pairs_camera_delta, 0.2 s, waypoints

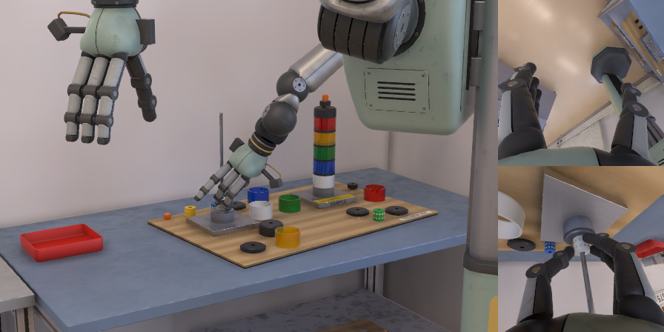R -56 72 1915, -53 76 39, -48 12 -87, 22, tips 0 -19 145, 23 11 144, 0 21 147, -23 82 144. L -169 -60 1086, 1 97 24, 40 -22 89, 126, tips 0 76 145, 23 -74 147, 0 -74 147, -23 -74 147. Base. Camera 608, 0 -97 -24

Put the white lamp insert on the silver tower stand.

R: position x=+0 y=+1 z=+0 grip=+1 thumb thumb_x=+0 thumb_y=-1 thumb_z=+0 index index_x=+0 index_y=+2 index_z=+0 middle middle_x=+0 middle_y=+0 middle_z=+0 ring ring_x=+0 ring_y=+0 ring_z=+0 | L: position x=+0 y=+0 z=+0 | base forward=+0 left=+0 turn_left=+0.0
